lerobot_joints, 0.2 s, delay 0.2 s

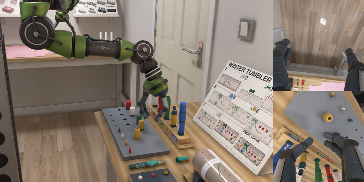R joints 9 -9 93 -24 -57 -135, 429 -302 87, -6 7 -100, -70 71 9, 24, tips 0 -21 146, 12 20 147, -12 20 147. L joints 65 32 64 -38 -110 -74, 253 741 238, 0 0 -100, -100 0 0, 126, tips 0 75 145, 12 -74 147, -12 -74 147. Torso joints 841. Base. Camera 22 -1178 519, 34 88 -33, 93 -36 2
{"right_j1.pos": 8.5, "right_j2.pos": -8.9, "right_j3.pos": 92.6, "right_j4.pos": -24.0, "right_j5.pos": -57.1, "right_j6.pos": -134.8, "right_grip.pos": 19, "right_thumb_x.pos": 0.0, "right_thumb_y.pos": -21.0, "right_thumb_z.pos": 145.5, "right_index_x.pos": 11.5, "right_index_y.pos": 19.7, "right_index_z.pos": 146.6, "right_middle_x.pos": -11.5, "right_middle_y.pos": 19.9, "right_middle_z.pos": 146.6, "left_j1.pos": 64.9, "left_j2.pos": 31.6, "left_j3.pos": 63.8, "left_j4.pos": -38.3, "left_j5.pos": -110.1, "left_j6.pos": -73.8, "left_grip.pos": 100, "left_thumb_x.pos": 0.0, "left_thumb_y.pos": 75.2, "left_thumb_z.pos": 145.4, "left_index_x.pos": 11.5, "left_index_y.pos": -74.1, "left_index_z.pos": 146.5, "left_middle_x.pos": -11.5, "left_middle_y.pos": -74.1, "left_middle_z.pos": 146.5, "t1.pos": 841.5, "forward.pos": 0.0, "left.pos": 0.0, "turn_left.pos": 0.0}

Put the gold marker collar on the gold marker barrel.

{"right_j1.pos": 9.1, "right_j2.pos": -8.7, "right_j3.pos": 90.1, "right_j4.pos": -24.3, "right_j5.pos": -54.6, "right_j6.pos": -134.3, "right_grip.pos": 19, "right_thumb_x.pos": 0.0, "right_thumb_y.pos": -20.6, "right_thumb_z.pos": 145.5, "right_index_x.pos": 11.5, "right_index_y.pos": 19.5, "right_index_z.pos": 146.5, "right_middle_x.pos": -11.5, "right_middle_y.pos": 19.4, "right_middle_z.pos": 146.6, "left_j1.pos": 65.0, "left_j2.pos": 31.6, "left_j3.pos": 63.8, "left_j4.pos": -38.3, "left_j5.pos": -110.1, "left_j6.pos": -73.8, "left_grip.pos": 100, "left_thumb_x.pos": 0.0, "left_thumb_y.pos": 75.2, "left_thumb_z.pos": 145.4, "left_index_x.pos": 11.5, "left_index_y.pos": -74.1, "left_index_z.pos": 146.5, "left_middle_x.pos": -11.5, "left_middle_y.pos": -74.1, "left_middle_z.pos": 146.5, "t1.pos": 841.5, "forward.pos": 0.0, "left.pos": 0.1, "turn_left.pos": 0.0}
